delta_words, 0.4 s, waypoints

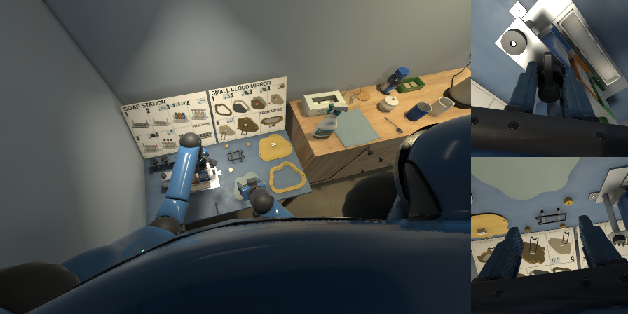R 54 815 282, -19 78 60, -96 0 -29, 70. L -165 825 364, 0 100 0, -62 0 -78, 31. Base. Camera 951, 0 89 45, 100 0 0

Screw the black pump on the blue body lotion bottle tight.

R right 0 tipaway 0 L away 1 cw 51 close 10 B500500500
